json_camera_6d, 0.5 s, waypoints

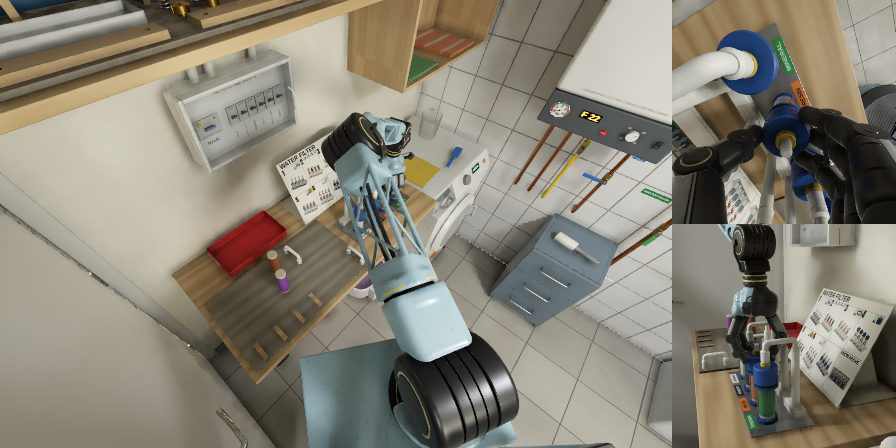R 225 -169 1275, 0 62 78, 30 74 -60, 52, tips 0 -37 176, 30 25 176, 0 39 178, -30 24 176. Camera 1046, 0 -62 -78
{"arm": {"position": [0.225, -0.169, 1.275], "rotation": [0.953, -0.239, 0.189, 0.304, 0.743, -0.596], "gripper": 0.052, "thumb": [0.000, -0.037, 0.176], "index": [0.030, 0.025, 0.176], "middle": [0.000, 0.039, 0.178], "ring": [-0.030, 0.024, 0.176]}}

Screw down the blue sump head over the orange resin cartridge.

{"arm": {"position": [0.227, -0.167, 1.274], "rotation": [0.977, -0.166, 0.131, 0.211, 0.763, -0.611], "gripper": 0.038, "thumb": [0.000, -0.029, 0.174], "index": [0.030, 0.024, 0.176], "middle": [0.000, 0.033, 0.177], "ring": [-0.030, 0.024, 0.176]}}
